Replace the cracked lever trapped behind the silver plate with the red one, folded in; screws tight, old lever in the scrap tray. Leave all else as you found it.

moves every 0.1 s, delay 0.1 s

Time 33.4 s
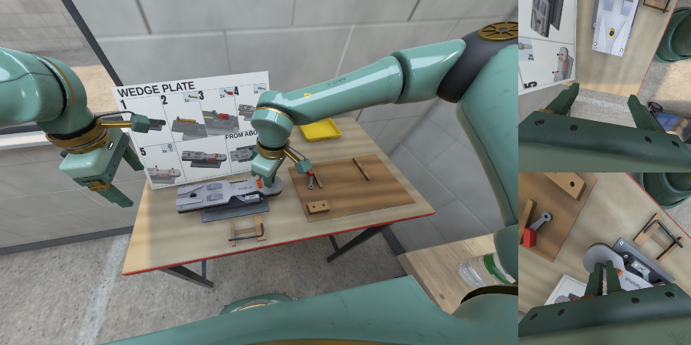C552 R504599321500600500469500405008e572520317 L426578306499600501518501402088e370526261 E490552

R501498500500440500500
R501498500500441500500
R501498500500441500500
R501498500500440500500
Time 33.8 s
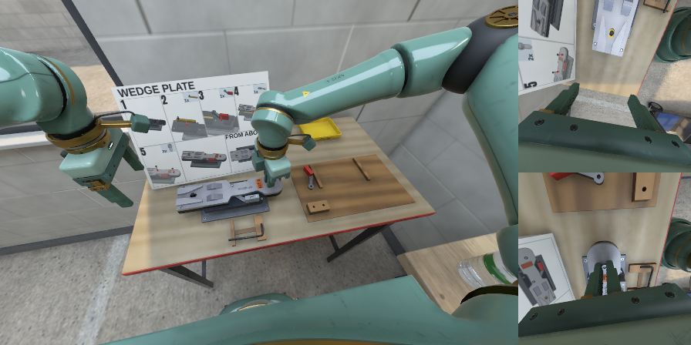C552 R505599322500600499555500417008e571516317 L426578306499600501518501402088e370526261 E490552

R501498500500440500500
R501498500500440500500
R501498500500441500500e496489498
R501498500500441500500
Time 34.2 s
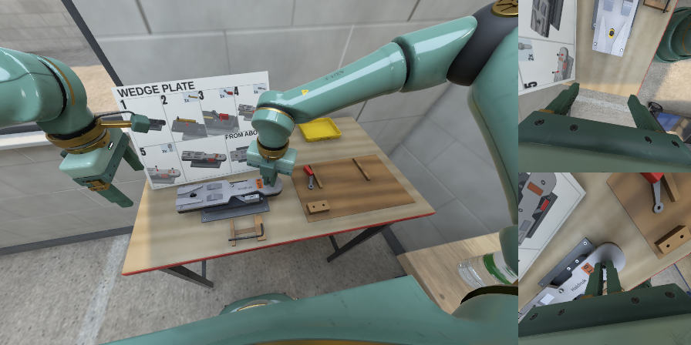C552 R504599322500600499600500492008e569513316 L426578306499600501518501402088e370526261 E490552

R500498500501440500500
R500498500500440500500
R500498500500445500500
R500498500500465500500
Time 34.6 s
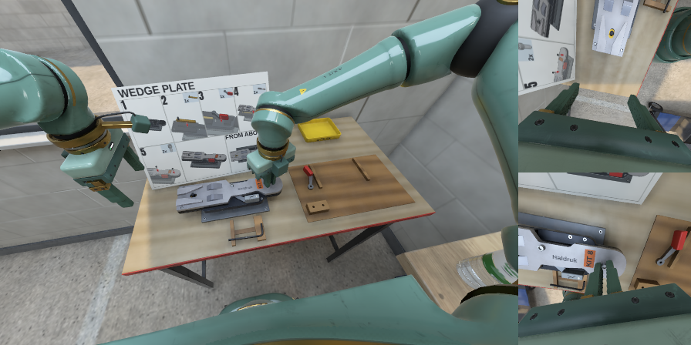C552 R504600322501600499569500572008e568511316 L426579306499600501518501402088e370526261 E490552

hold
hold
hold
hold
R500498500501525500514
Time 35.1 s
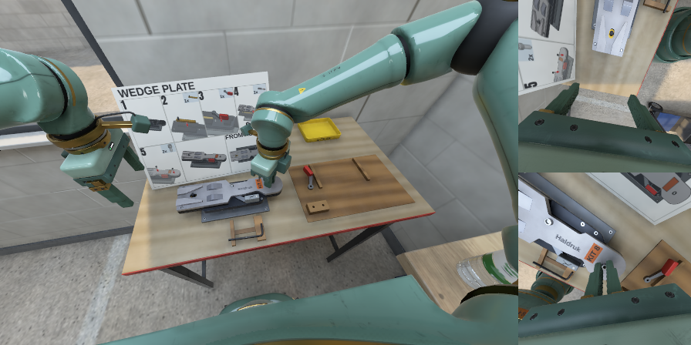C552 R504600322501600499553500585008e568510316 L426579306499600501518501402088e370526261 E490552

R500498500501550500510
R500499499500559500500
R501500499500559500500
R501500499500560500500
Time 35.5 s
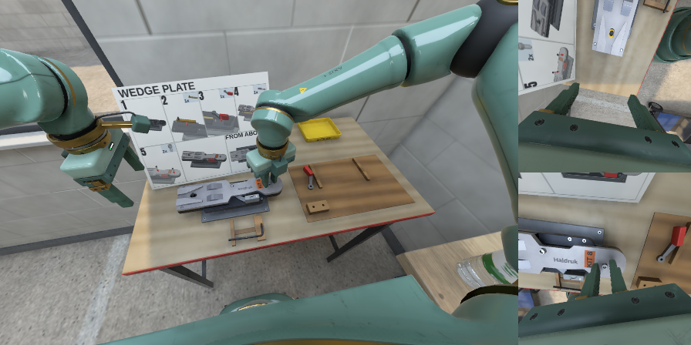C552 R504599323500600499595500531018e569512316 L426579306499600501518501402088e370526261 E490552

R500500499500560500500
R500500499500560500500
R501499499500559500500
R501499500501559500500
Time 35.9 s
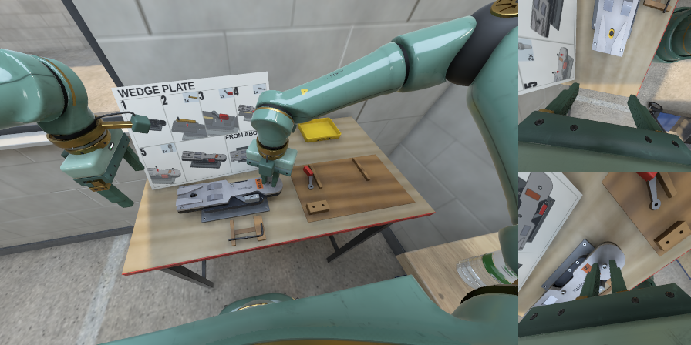C552 R505599322500600499583500444018e571515317 L426579306499600501518501402088e370526261 E490552

R500500500501560500500
R500500500500560500500e501506501
R501500500500560500500
R500499500500560500500
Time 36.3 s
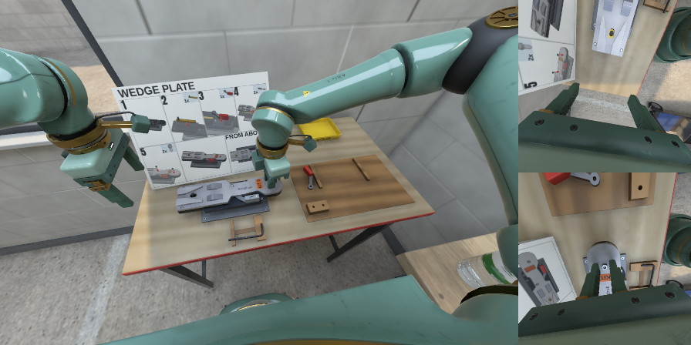C552 R505599322500600500508500400018e572518317 L426578306499600501518501402088e370526261 E490552

R500499499500559500500
R500500499500559500500
R500500499501560500500
R500500499500560500500
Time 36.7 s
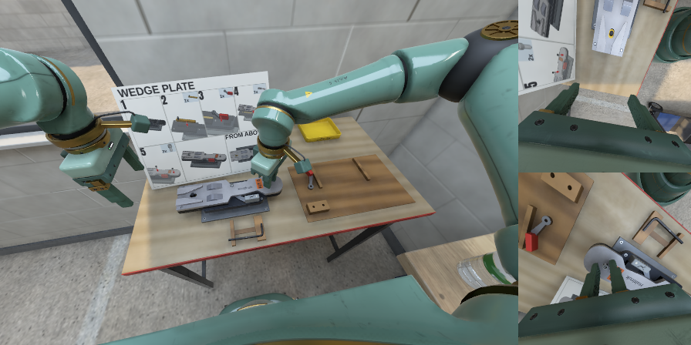C552 R504599321500600500427500431018e573522317 L426578306499600501518501402088e370526261 E490552

R500500500500559500500
R500500500500559499500
R500499500500560500500
R500500500500560500500
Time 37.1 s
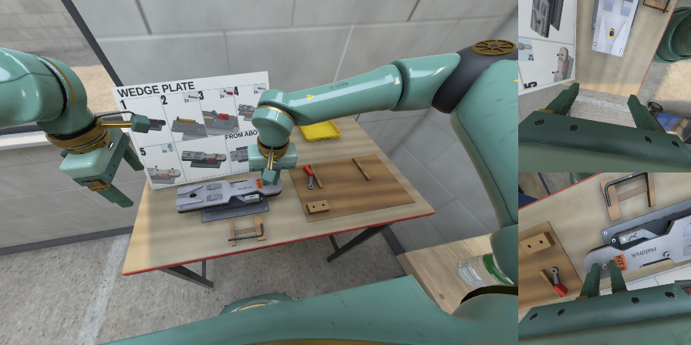C552 R503599321500600500401500514018e575528318 L426578306499600501518501402088e370526261 E490552

R500500499500560500500e501509500
R500500500500560499500
R500500499500559499500
R500500499500559500500
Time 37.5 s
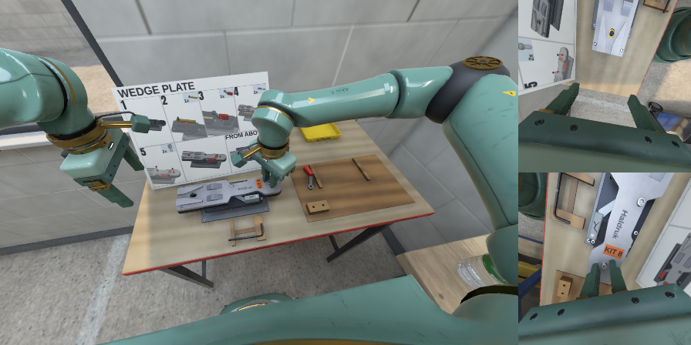C552 R503599322501600500450501586018e575533318 L426579306499600501518501402088e370526261 E490552

R500499500500556500500
R500500500500535500500
R500500499500512500500
hold
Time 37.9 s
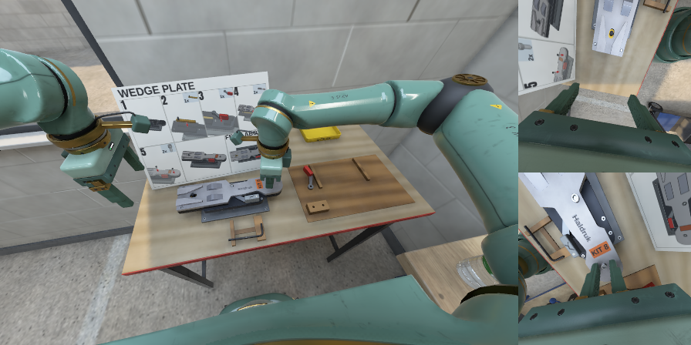C552 R503599323501600499512501599018e576537317 L426579306499600501518501402088e370526261 E490552

hold
R501500500500475500482
R501500500500450500500
R500499500501441500500
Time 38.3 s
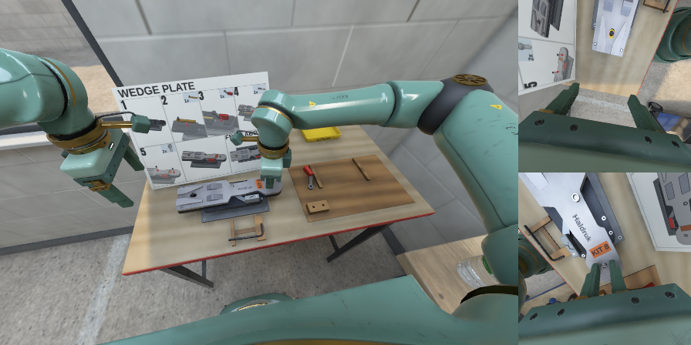C552 R503599322501600499487501599009e576534318 L426579306499600501518501402088e370526261 E490552

R500499500501440500500
R500499500500440500500
R501499500500440500500
R501499499500440500500
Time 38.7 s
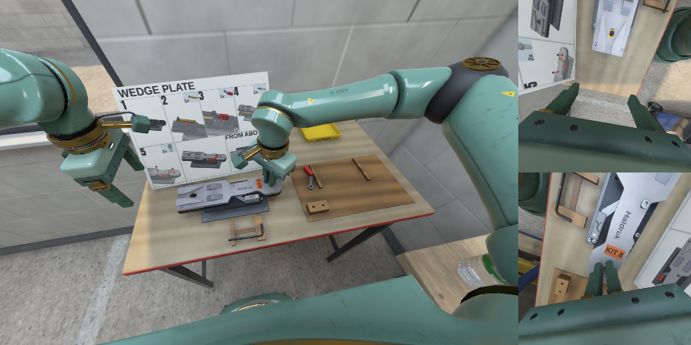C552 R503599322501600500414500551009e575529318 L426579306499600501518501402088e370526261 E490552

R501499499500440500500
R501499499500440500500
R501499499500441500500
R501499499500441500500e496486499
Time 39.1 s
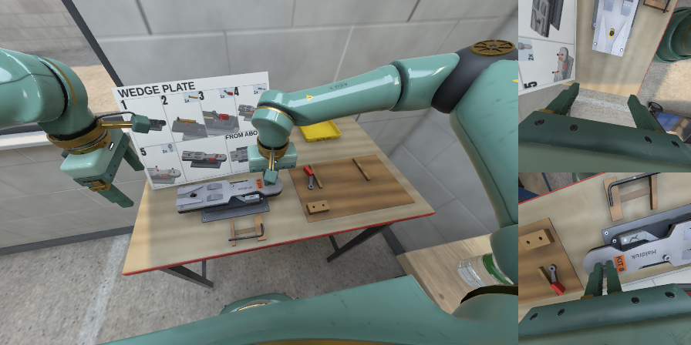C552 R504599321500600500407500464009e574524317 L426579306499600501518501402088e370526261 E490552

R501499499500440500500
R502499499500440500500
R502499500500441500500
R502499500500441500500
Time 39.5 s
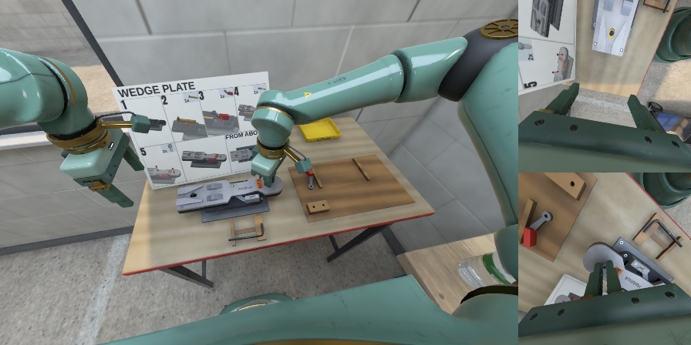C552 R504599321499600500470500405009e572519317 L426579306499600501518501402088e370526261 E490552

R502499500500440500500
R502499500501440500500
R502498501501441500500
R502498501501441499500
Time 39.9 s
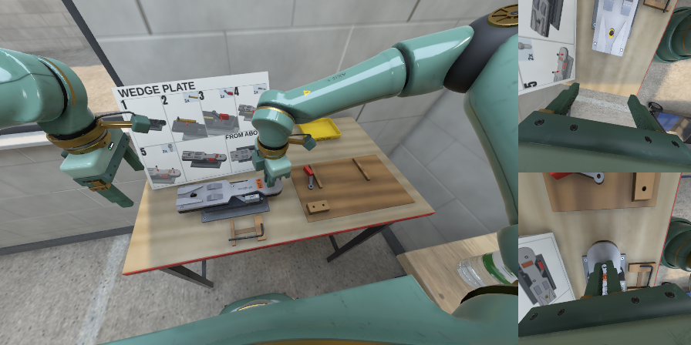C552 R505599322499600500556500417009e571516317 L426579306499600501518501402088e370526261 E490552

R502498501501440499500
R502498501500440499500
R501498501500441500500
R501498502501441500500
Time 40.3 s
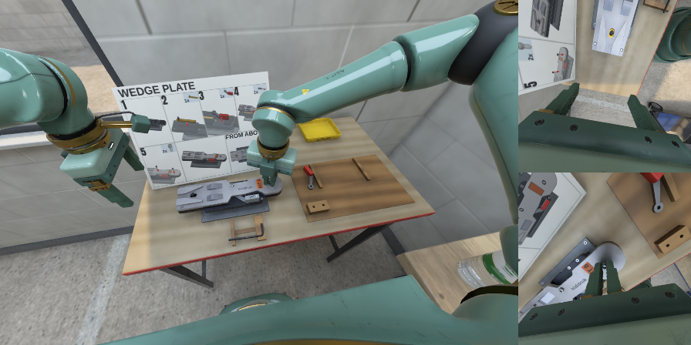C552 R505599322500600499600500492009e570513316 L426579306499600501518501402088e370526261 E490552

R501498502501440500500
R501498502501440500500
R501498501501444500500
R501498501501465500500
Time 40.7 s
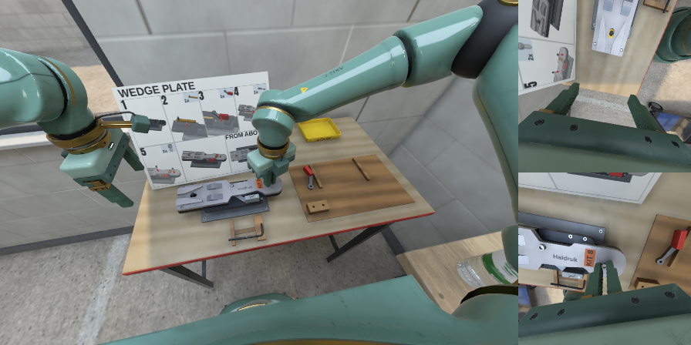C552 R504599323500600499569501572009e569511316 L426578306499600501518501402088e370526261 E490552

hold
hold
hold
R500500500500500500500
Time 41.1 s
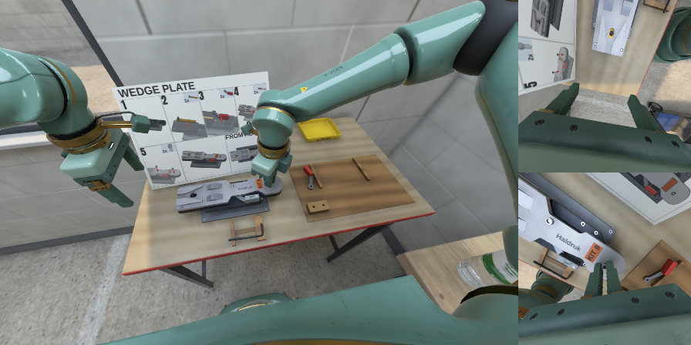C552 R504599322500600499553501585009e569511316 L426579306499600501518501402088e370526261 E490552

hold
hold
hold
R500500500500500500500
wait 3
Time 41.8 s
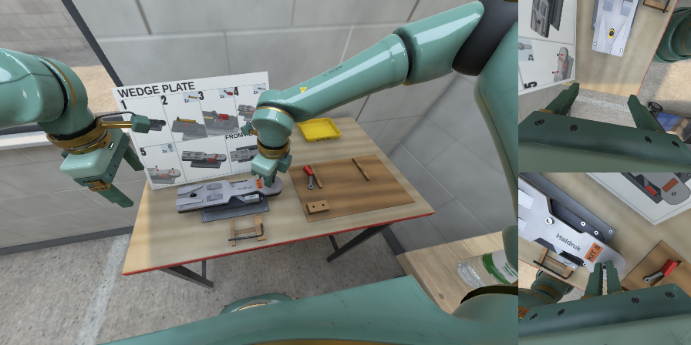C552 R504599323501600499552501585009e568511316 L426579306499600501518501402088e370526261 E490552

R500499500501526500515
R500499501501551500510
R501499501500559500500
R501499500500559500500
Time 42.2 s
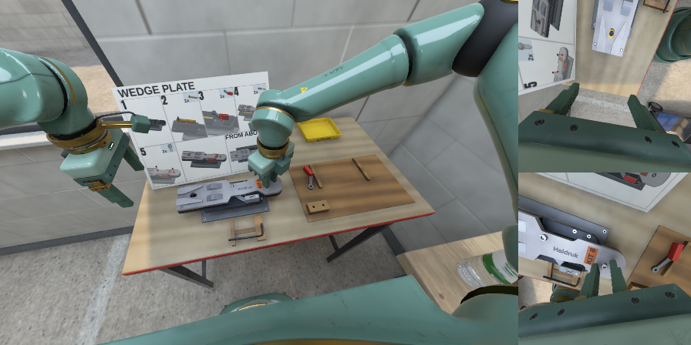C552 R504599323500600499586500551019e569512316 L426579306499600501518501402088e370526261 E490552

R500499499500560500500
R499500499500560500500
R500500500500560500500
R500499500500560500500
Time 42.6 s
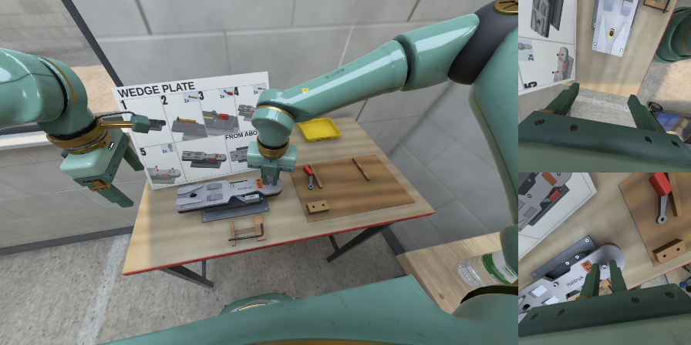C552 R505599322500600499594500465019e570515316 L426578306499600501518501402088e370526261 E490552

R501500500500559500500
R500499499500559500500
R500499499501560500500
R500500499501560500500
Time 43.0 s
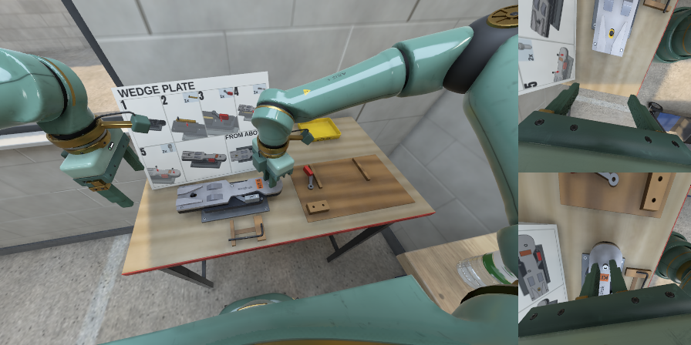C552 R505599322500600499531500405019e572519317 L426578306499600501518501402088e370526261 E490552

R501500499500560500500e502507501
R500500500500559500500
R500499500500559500500
R500499499500560500500
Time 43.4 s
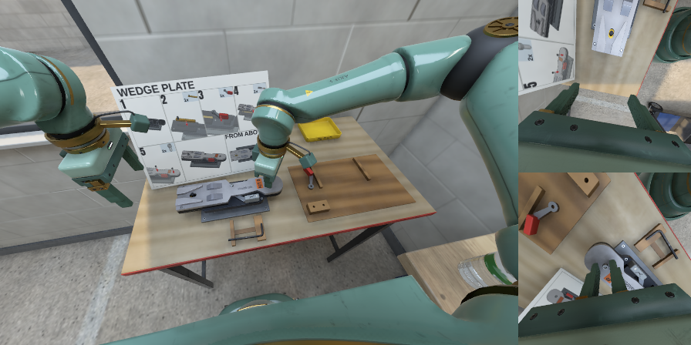C552 R504598321500600500445500417019e573521317 L426578306499600501518501402088e370525261 E490552

R501500499500560500500
R500500500500559500500
R500501500500559500500
R500500500500560499500
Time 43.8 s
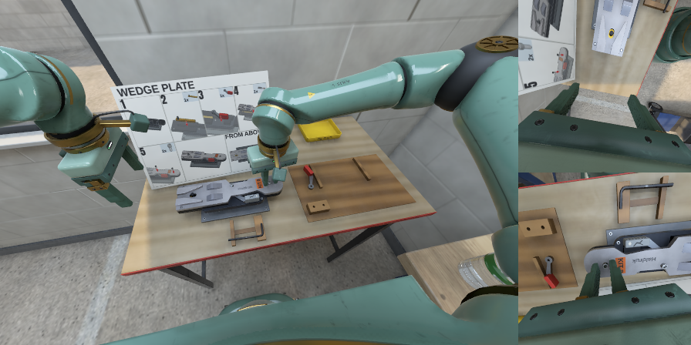C552 R504598321500600500400500491019e575527317 L426578306499600501518501402088e370525261 E490552

R500500499500560499500
R500500499500560500500
R501500500501560500500
R501500500500559500500
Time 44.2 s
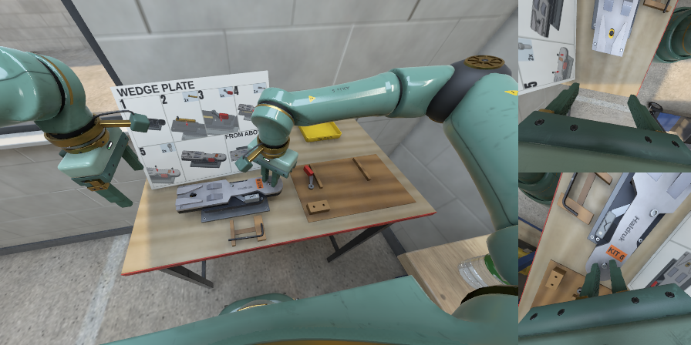C552 R503598322500600500432500573019e576532317 L426578306499600501518501402088e370525261 E490552

R500500499500559500500
R500500499500556500500e500510499
R500500499500535500500
R500499500500512500500
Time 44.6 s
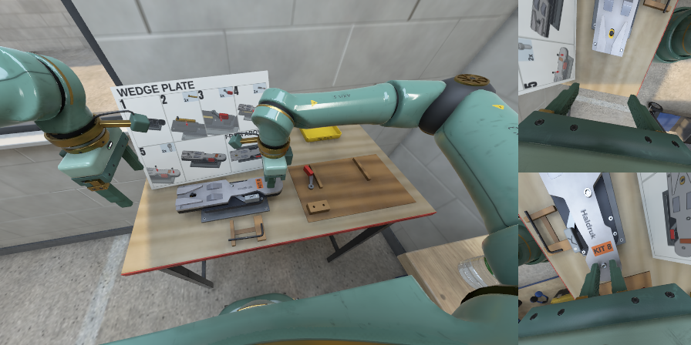C552 R504599323500600500508500600019e576537317 L426578306499600501518501402088e370526261 E490552

hold
hold
R500500499500475500482
R500499499500450500500
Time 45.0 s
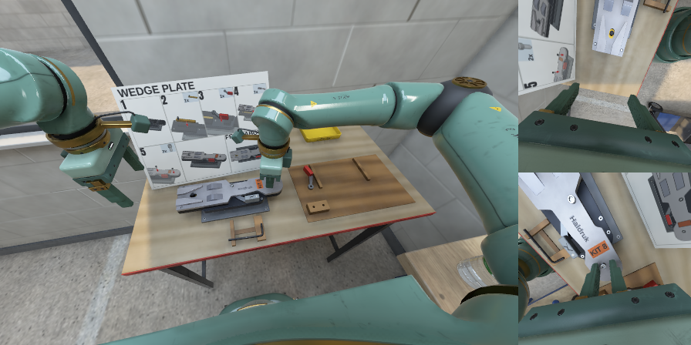C552 R504599323500600500507500600019e576536317 L426578306499600501518501402088e370526261 E490552

R500499499500441500500
R500499500500440500500
R500499500500440500500
R500499499500440500500
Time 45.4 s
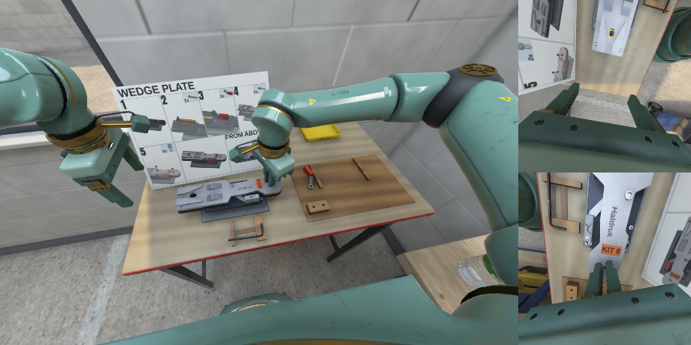C552 R503599322501600500428500569009e575531318 L426578306499600501518501402088e370526261 E490552

R500498499500440500500
R501498499500440500500
R501499499500441500500
R502499499500441500500
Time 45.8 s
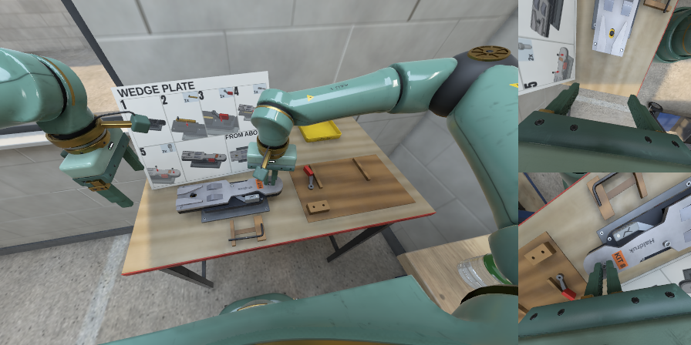C552 R504599321500600500401500486009e574526317 L426578306499600501518501402088e370526261 E490552

R502499499500440500500
R502499499500440500500
R502499499500441500500
R502499500500441500500
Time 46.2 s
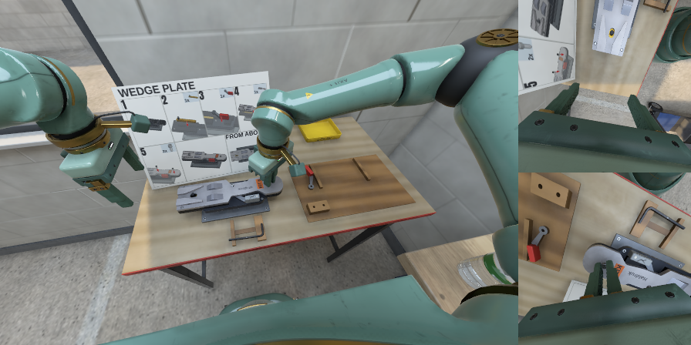C552 R504599321499600500449500414009e573521317 L426578306499600501518501402088e370526261 E490552

R502499500500440500500e496485498
R502499500500440500500
R502499500501441499500
R502499501501441499500
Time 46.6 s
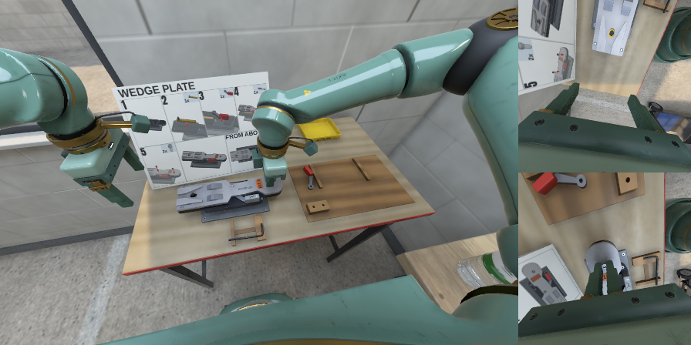C552 R505599322499600499536500407009e571516317 L426579306499600501518501402088e370526261 E490552

R502500501500440500500
R502499501500440500500
R502499501501441500500
R502499501501441499500
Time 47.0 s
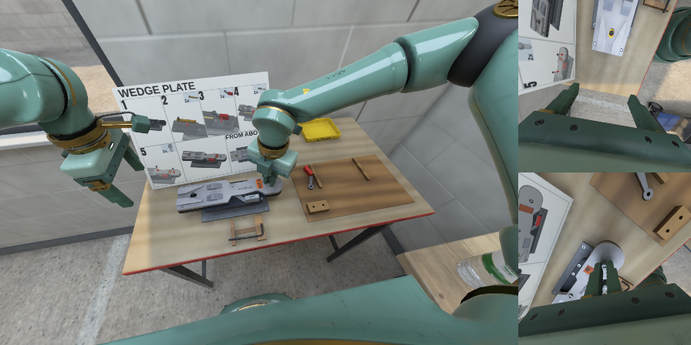C552 R505599322499600499595501470009e570514316 L426579306499600501518501402088e370526261 E490552

R501499501501440499500
R501499501500440500500
R501499501500441500500
R500499501501445500500
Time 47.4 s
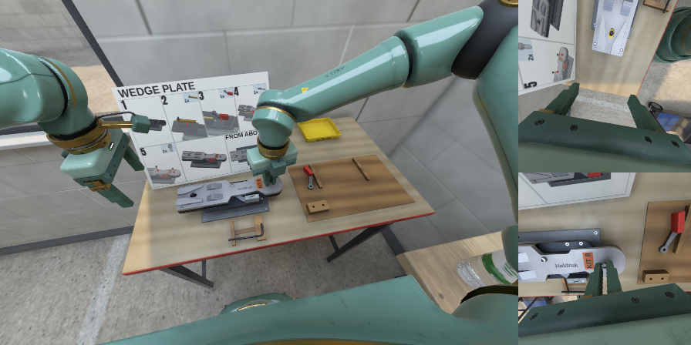C552 R504599322500600499583501556009e569511316 L426579306499600501518501402088e370526261 E490552

R500499501501465500500
R500499501500487500500
hold
hold
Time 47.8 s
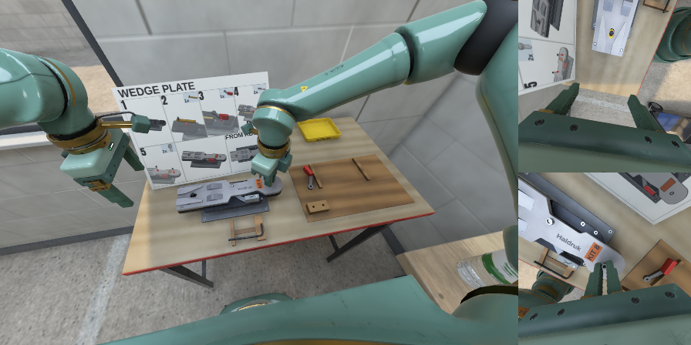C552 R504599323500600499552501585009e569510316 L426579306499600501518501402088e370526261 E490552

R500500501501501500514
hold
hold
R500499499500500500500
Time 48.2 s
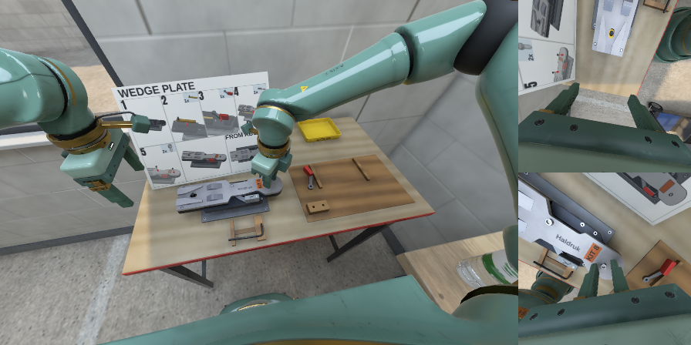C552 R504599323500600499553500585023e568510315 L426579306499600501518501402088e370526261 E490552

R500499499500504500500
R500497499500525500500
R500495499500547500500
R499493499500558500500
